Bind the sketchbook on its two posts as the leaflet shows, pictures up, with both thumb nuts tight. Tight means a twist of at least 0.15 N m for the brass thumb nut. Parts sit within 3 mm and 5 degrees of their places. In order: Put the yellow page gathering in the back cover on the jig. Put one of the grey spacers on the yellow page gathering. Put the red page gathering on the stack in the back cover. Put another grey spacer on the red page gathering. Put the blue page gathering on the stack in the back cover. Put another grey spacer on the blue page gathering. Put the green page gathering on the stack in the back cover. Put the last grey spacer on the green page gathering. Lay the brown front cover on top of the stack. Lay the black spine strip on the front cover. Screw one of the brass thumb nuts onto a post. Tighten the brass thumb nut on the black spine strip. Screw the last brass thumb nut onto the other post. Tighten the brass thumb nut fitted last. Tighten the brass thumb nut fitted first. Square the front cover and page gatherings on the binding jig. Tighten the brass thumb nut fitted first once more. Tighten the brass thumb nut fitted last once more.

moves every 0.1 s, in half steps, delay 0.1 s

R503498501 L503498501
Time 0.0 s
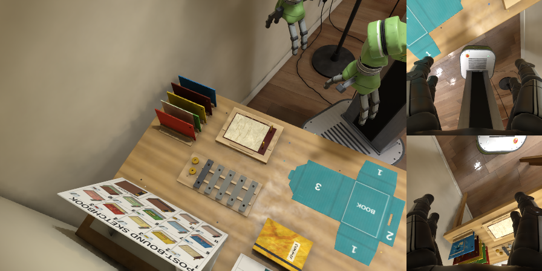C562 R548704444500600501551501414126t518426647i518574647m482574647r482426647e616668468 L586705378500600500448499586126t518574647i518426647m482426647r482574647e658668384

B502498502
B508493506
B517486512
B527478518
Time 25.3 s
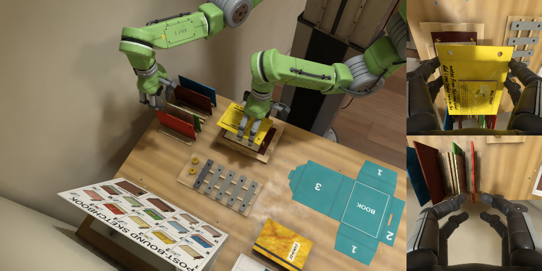C562 R443707388501600501451501413020t518482647i518517646m482517646r482482646e502661435 L518726370492599485451484414102t518560647i518442647m482442647r482559647e594693390

R495530504 L517522510520496485500
R496532506 L515532509e506494500
R494530507 L513538510
R496528506 L508540510
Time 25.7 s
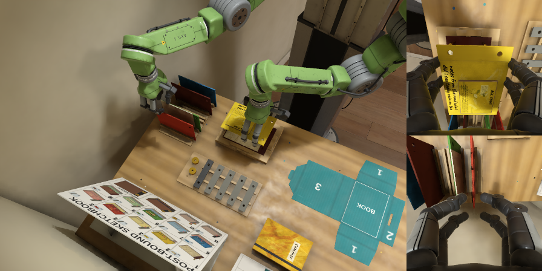C562 R441714389501600501451502413020t518482647i518517646m482517646r482482646e502664435 L521731372501600497453498412102t518560647i518442647m482442647r482559647e592691389

R498526505 L506536508
R499518503 L505528507
R498510501 L507520506
L503508503
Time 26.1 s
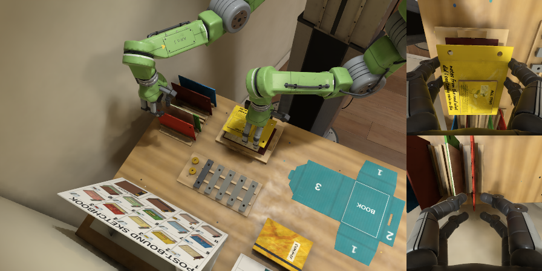C562 R440719390501600501451501413020t518482647i518517646m482517646r482482646e502667436 L522738374501600496453497412102t518560647i518442647m482442647r482559647e595693390

hold
R503498501
hold
L503500501
L503502503
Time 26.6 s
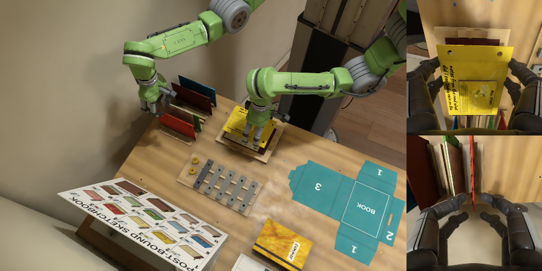C562 R440719390500600501451501413020t518482647i518517646m482517646r482482646e502667436 L522739374501600496453497412102t518560647i518442647m482442647r482559647e596694390

L504504505
L506504504
L506504504
hold
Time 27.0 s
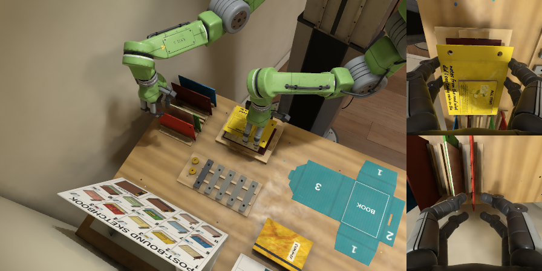C562 R440719390500600501451501413020t518482647i518517646m482517646r482482646e502667436 L523740375501600496453497412102t518560647i518442647m482442647r482559647e596694390

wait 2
L501498502
L501500502
hold
L501502502
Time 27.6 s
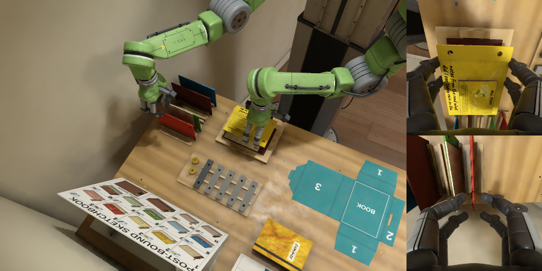C562 R440719390500600501451501413020t518482647i518517646m482517646r482482646e502667436 L523740375501600496453497412102t518560647i518442647m482442647r482559647e596694390

L501504502
L501504502
L501504502
L502504504
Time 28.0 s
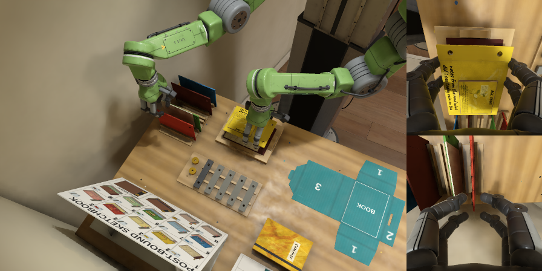C562 R440719390500600501451501413020t518482647i518517646m482517646r482482646e502667436 L523741375501600496453497412102t518560647i518442647m482442647r482559647e596694390

L503506501
L503504501
L502504499
hold
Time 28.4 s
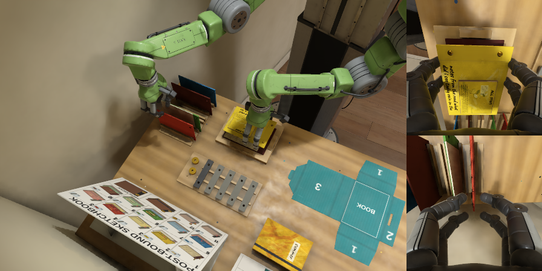C562 R440719390500600501451501413020t518482647i518517646m482517646r482482646e502667436 L523742375501600496453497412102t518560647i518442647m482442647r482559647e597694390

hold
Li500530500
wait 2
L503502501
L503506501
L501514502
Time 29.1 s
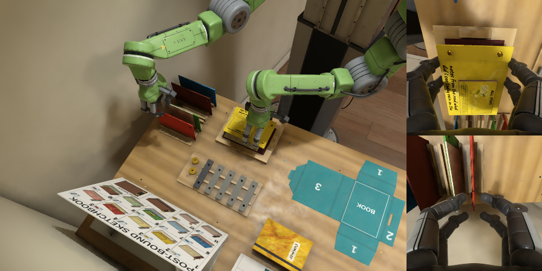C562 R440719390500600501451501413020t518482647i518517646m482517646r482482646e502667436 L523743375501600496453497412102t518560647i518442647m482442647r482559647e597694390

L501518502
L502522504
L503520503
L503522503t500481501i500520501m500521501
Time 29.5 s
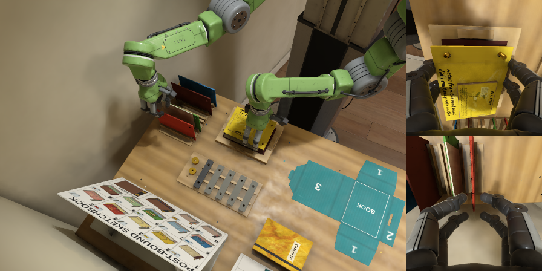C562 R440719389500600501451501413020t518482647i518517646m482517646r482482646e502667436 L523747375501600496453497412093t518559647i518449647m482449647r482557648e597695390

L504522500500500500500
L503516501
L503510501
L503512501
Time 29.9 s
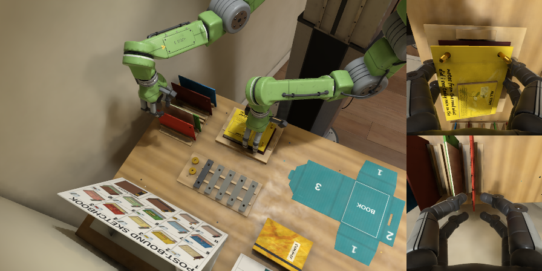C562 R440719390500600501451501413020t518482647i518517646m482517646r482482646e502667436 L523750375501600497452498412094t518559647i518449647m482449647r482557648e597695390

hold
hold
Lt500486501i500515501m500515501r500479501
Lt500495501i500505501m500505501r500493501
Lt500501500i500500501m500500501r500501500
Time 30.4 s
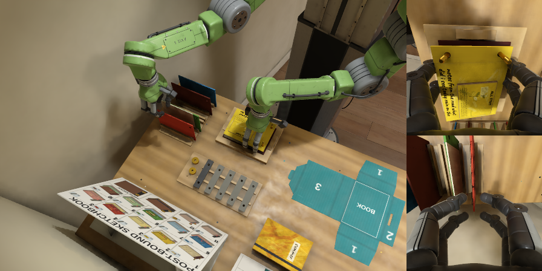C562 R440719389500600501451501413020t518482647i518517646m482517646r482482646e501667435 L523750375500600497452498412094t518559647i518449647m482448647r482557648e597695390

Lt500501500i500499501m500499501r500501500
Lt500501500i500499501m500498501r500501501
Lt500502500i500498501m500497501r500501501
L505510502t500504500i500492501m500491501r500505501
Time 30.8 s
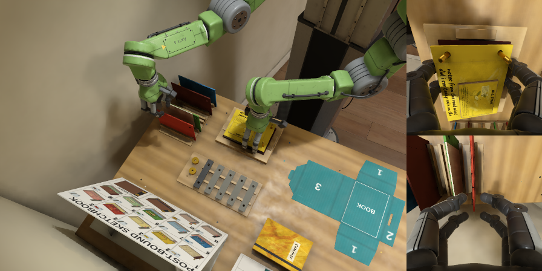C562 R440719390500600501451501413020t518482647i518517646m482517646r482482646e501667436 L522750375501600497453498412099t519562647i518447647m482448647r482561647e597695390

Lt500508499i500484499m500482499r500513499
Lt500505499i500481498m500480498r500513498
Lt500502500i500479497m500479497r500505499
Li500479496m500479496r500498500
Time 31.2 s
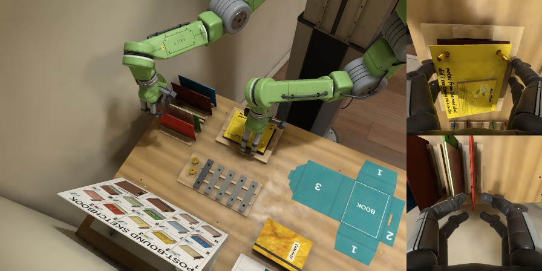C562 R440719389500600501451501413020t518482647i518517646m482517646r482482646e502667436 L522750374501600497452498412110t519569646i518442649m482442648r482573647e597695390

Li500478494m500478495r500496500
Li500477493m500477494r500496500
Li500475492m500475492
Li500474491m500473491
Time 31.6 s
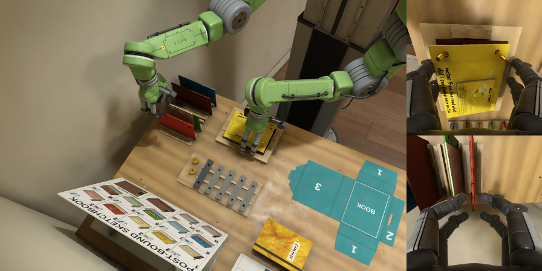C562 R440719389500600501451501413020t518482647i518517646m482517646r482482646e502667436 L522749374500600496453497412111t519568647i518441649m482441649r482568647e597695390

Li500472490m500472490
Li500471489m500471489
Li500470489m500470489
Li500470488m500469488
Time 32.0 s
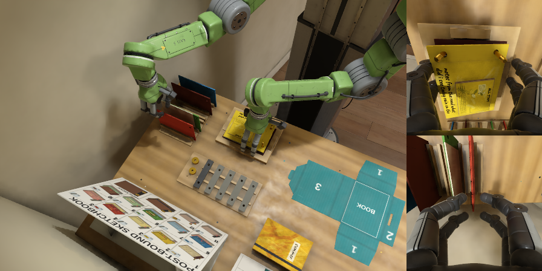C562 R440719389500600501451501413020t518482647i518517646m482517646r482482646e502667436 L521749374500600496453496412113t519568647i518439648m482439648r482568647e597695390

Li500469488m500468488
L513512516i500468487m500468487
Li500467486m500467487
L513508516i500466485m500466486
L515506515i500465485m500466485
L515502515i500465484m500465484
L515500515i500464483m500464483
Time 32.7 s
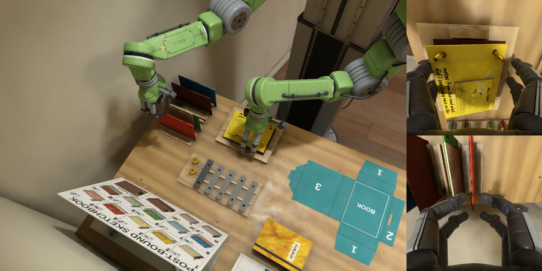C562 R440719389500600501451501413020t518482647i518517646m482517646r482482646e502667436 L521749373499600494453495412115t519568647i518437648m482437648r482568647e597695390

L514496512i500511505m500461482
L513494510i500524512m500460481
L503488503i500524511m500505502
L500492500i500514505m500524512
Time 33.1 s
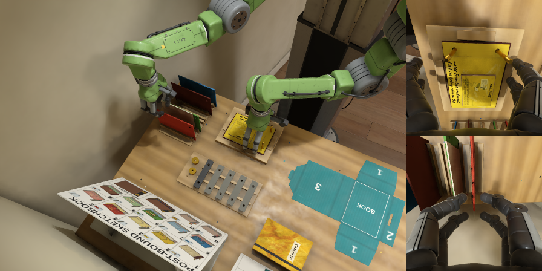C562 R440719390500600501451501413020t518482647i518517646m482517646r482482646e502667436 L523748375501600496453497412126t519568647i518418642m482404634r482568647e598695390

L499494498m500526512
Lm500516506
hold
Lm500503501
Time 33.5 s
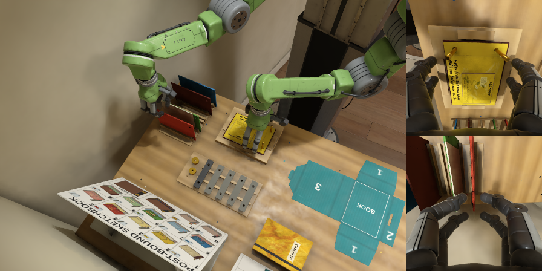C562 R440719389501600501451501413020t518482647i518517646m482517646r482482646e502667436 L523747375501600496453497412120t519568647i518432646m482429646r482568647e597695390

hold
hold
L503490501t500503500i500497500m500497500r500504500
L503478501503500501500t500504500i500496500m500496500
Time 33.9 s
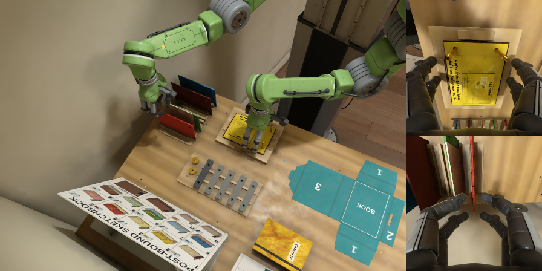C562 R440719390500600501451501413020t518482647i518517646m482517646r482482646e502667436 L523747375501600496453497412120t519568647i518432646m482432646r482568647e597695390

L503460503
L504448498505502502500
L493446477
L480456452
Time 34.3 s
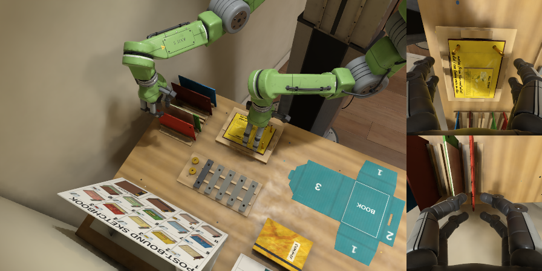C562 R440719389500600501451501413020t518482647i518517646m482517646r482482646e502667436 L523740375500600498452498412126t519572647i518428646m482428646r482572647e597694390

L473472431
L477488419
L481498413
L485500411
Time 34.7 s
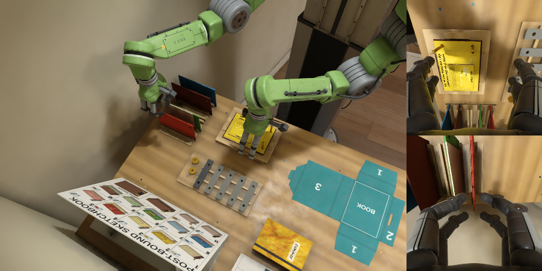C562 R440719390500600501451501413020t518482647i518517646m482517646r482482646e502667436 L519734363500600500452500412126t519572647i518428646m482428646r482572647e589691386

L485498411
L485498411
L483506416
L480518422
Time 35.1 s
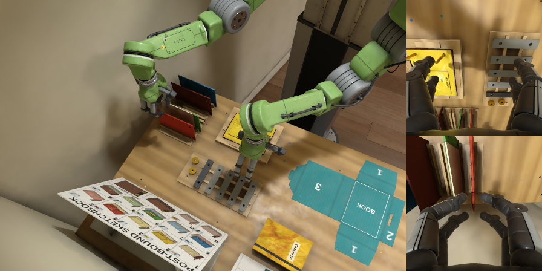C562 R440719390500600501451501413020t518482647i518517646m482517646r482482646e502667436 L515734344500600500452500412126t519572647i518428646m482428646r482572647e581689379

L475532430
L475542439
L479546450
L484544461
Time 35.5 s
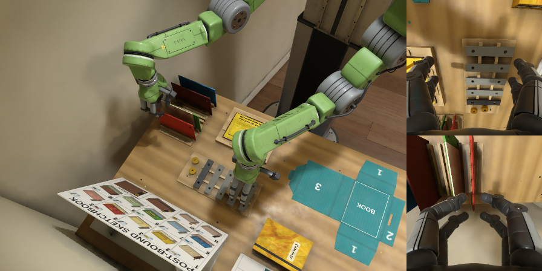C562 R440719389500600501451501413020t518482647i518517646m482517646r482482646e502667436 L510740329501600500452500412126t519572647i518428646m482428646r482572647e573687372

L493534479
L499520492
L503508501
hold
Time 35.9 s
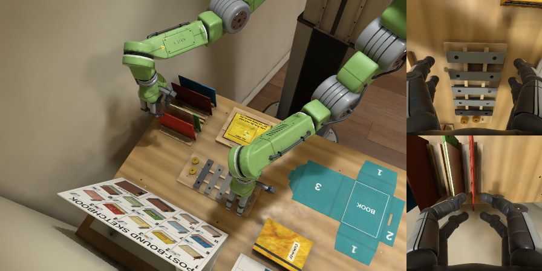C562 R440719389500600501451501413020t518482647i518517646m482517646r482482646e502667436 L508747323501600500452500412126t519572647i518428646m482428646r482572647e571686368

hold
hold
L501512502
L501522502
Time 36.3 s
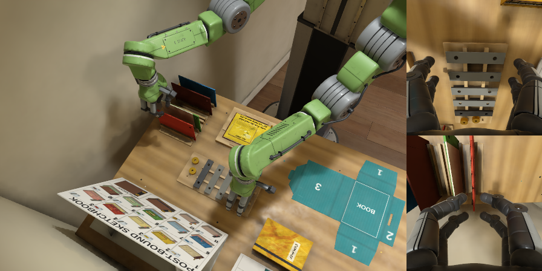C562 R440719390500600501451501413020t518482647i518517646m482517646r482482646e502667436 L508747324500600499452499412126t519572647i518428646m482428646r482572647e571686369

L501528502
L503524501
hold
L503504501
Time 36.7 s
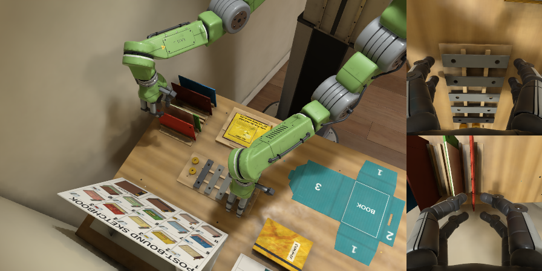C562 R440719389500600501451501413020t518482647i518517646m482517646r482482646e502667436 L508753324500600499452500412126t519572647i518428646m482428646r482572647e571687368

hold
L503500501
Lt500501499i500501500
Lt500499500i500505501
Lt500498500
Li500505501
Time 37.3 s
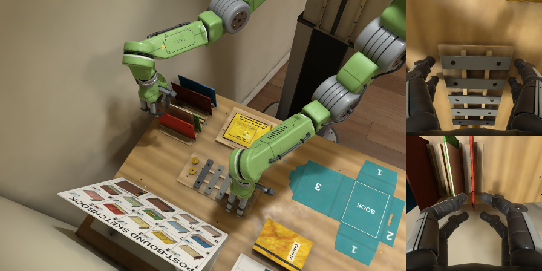C562 R440719390500600501451501413020t518482647i518517646m482517646r482482646e502667436 L508753324500600499452499412126t519572646i518429647m482428646r482572647e571687369

Lt500498501i500504501
Lt500497501i500504501
Lt500498500i500504500
Lt500499500i500503500
Lt500498500i500503500
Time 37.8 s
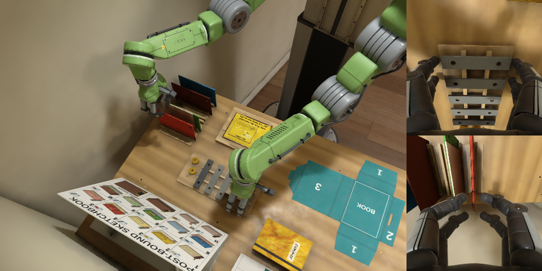C562 R440719390500600501451501413020t518482647i518517646m482517646r482482646e502667436 L508753324500600499452499412115t519568647i518437648m482428646r482572647e571687369

Li500503500
Lt500498500i500503500
Lt500497500i500503500
Li500503500
Lt500497500i500503500
L503496501t500496500i500504500
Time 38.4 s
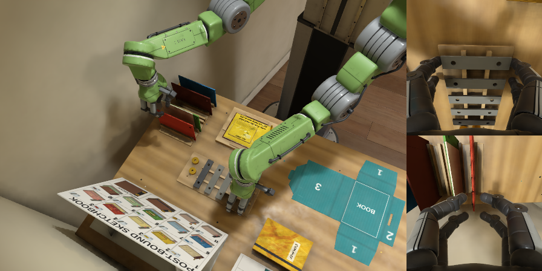C562 R440719390500600501451501413020t518482647i518517646m482517646r482482646e502667436 L508753324500600499452499412107t519564647i518441648m482428646r482572647e571687369

L503492501
L502486499t499495501
L500482500t499493501
L500484500t500493501
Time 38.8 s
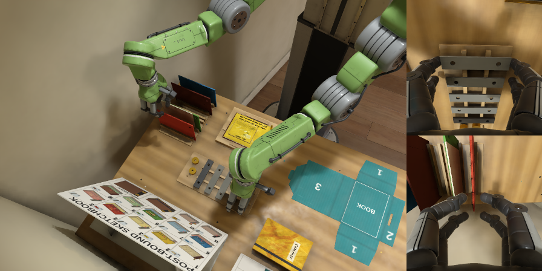C562 R440719389500600501451501413020t518482647i518517646m482517646r482482646e502667436 L508752324500600499452499412105t518562647i518441647m482428646r482572647e571687369

L502490499i500505501
hold
hold
L501498502
L502496504
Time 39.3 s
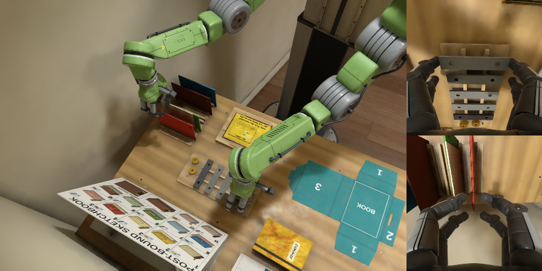C562 R440719389500600501451501413020t518482647i518517646m482517646r482482646e502667436 L508750323500600499452499412105t518561647i518440647m482428646r482572647e571686368

L503488507
L507474512
L513454521
L518442534
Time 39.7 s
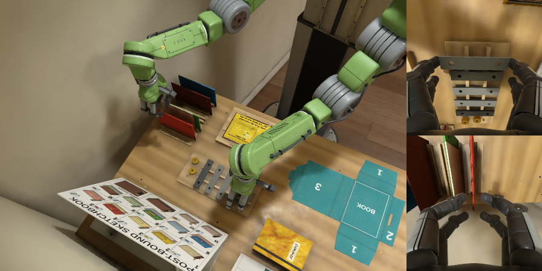C562 R440719389500600501451501413020t518482647i518517646m482517646r482482646e502667436 L508747325500600499452499412105t518561647i518440647m482428646r482572647e572687369

L522444554
L525456572
L527470580
L527482582
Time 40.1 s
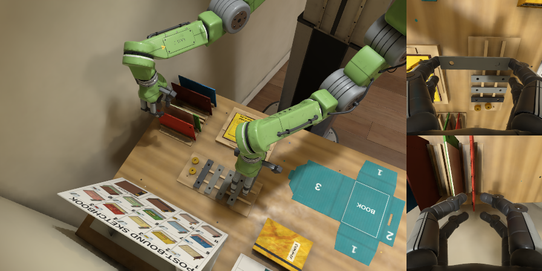C562 R440719390501600501451501413020t518482647i518517646m482517646r482482646e502667436 L513736337499600498452498412105t518561647i518440647m482428646r482572647e577688375

L530492583
L533496586
L533500586
L533504586
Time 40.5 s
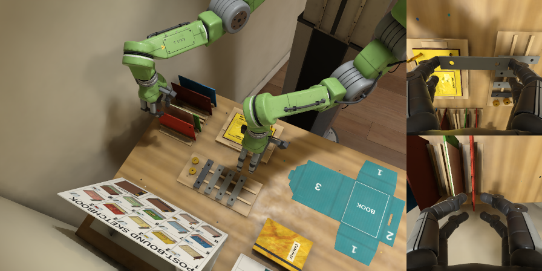C562 R440719390501600501451501413020t518482647i518517646m482517646r482482646e502667436 L518734353500600498452498412105t518561647i518440647m482428646r482572647e586691383

L533506584
L530506578
L523512555
L516518532
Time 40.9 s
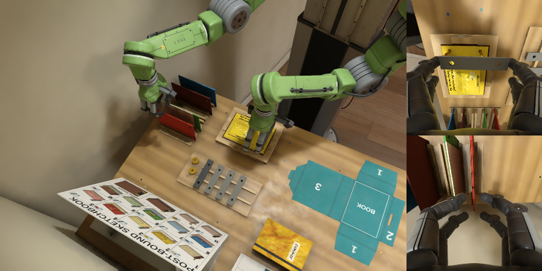C562 R440719390500600501451501413020t518482647i518517646m482517646r482482646e502667436 L524735370500600498452498412105t518560647i518440647m482428646r482572647e595692389

L511518515
L508512508502500499500
hold
L503502503
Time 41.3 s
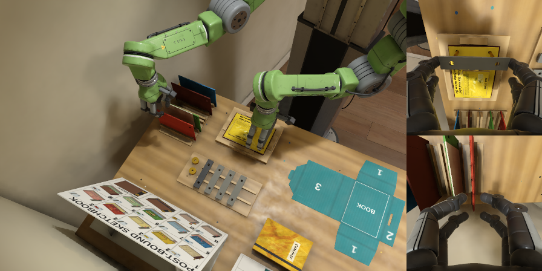C562 R440719389500600501451501413020t518482647i518517646m482517646r482482646e502667436 L526739373500600499452500412105t518560647i518440647m482428646r482572647e599693390

hold
hold
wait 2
L504500498
hold
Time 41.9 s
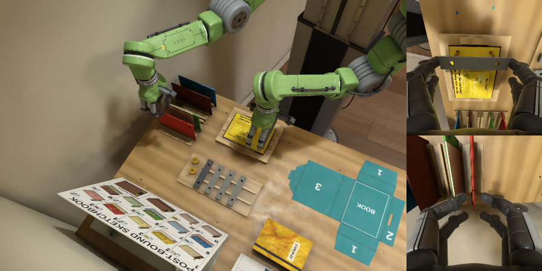C562 R440719390500600501451501413020t518482647i518517646m482517646r482482646e502667436 L526739373500600499452500412105t518560647i518440647m482428646r482572647e599693390

L504502498
L504504498
L504508498
L502508499
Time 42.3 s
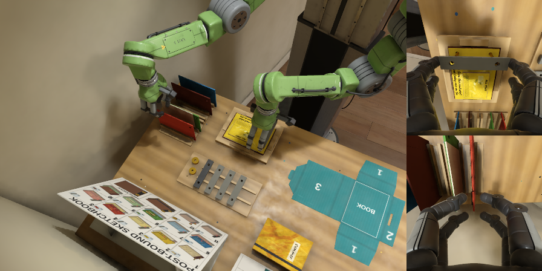C562 R440719390500600501451501413020t518482647i518517646m482517646r482482646e502667436 L526740372501600499452500412105t518561647i518440647m482428646r482572647e599694390

L500506500
L503506501
L503506501
hold
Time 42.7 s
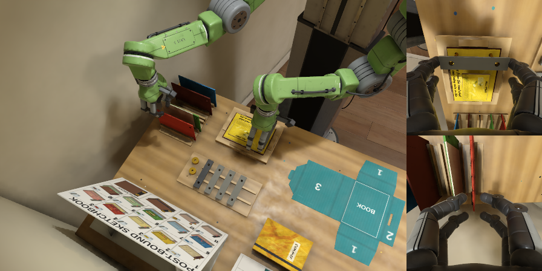C562 R440719390500600501451501413020t518482647i518517646m482517646r482482646e502667436 L526741372501600499452500412105t518560647i518439647m482428646r482572647e599694390

L503500501
hold
hold
hold
L502502499
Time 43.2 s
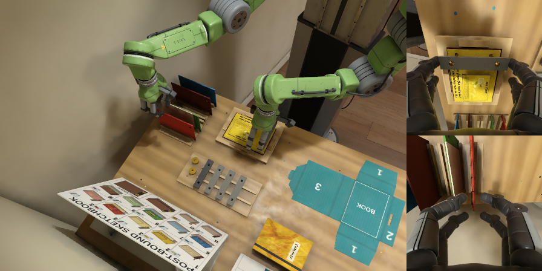C562 R440719390500600501451501413020t518482647i518517646m482517646r482482646e502667436 L526742372500600499452500412105t518560647i518439647m482428646r482572647e600694390

L502506499
L502512499
L503516501
L503520501
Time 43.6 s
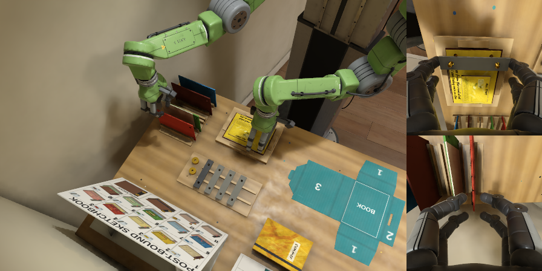C562 R440719390500600501451501413020t518482647i518517646m482517646r482482646e502667436 L526743372501600499452500412104t518560647i518440647m482428646r482572647e600694390

L503520501
L502520499
L502520499t500497501
L500516500t500496501
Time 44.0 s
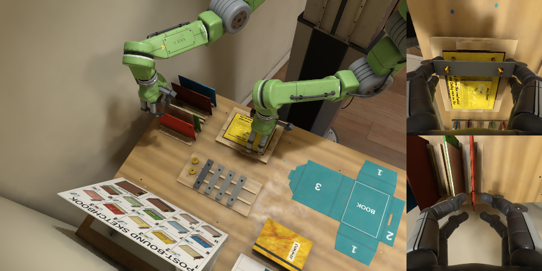C562 R440719390500600501451501413020t518482647i518517646m482517646r482482646e502667436 L526747372501600499452500412099t518558648i518443648m482428646r482572647e600695390

hold
L503506501
hold
hold
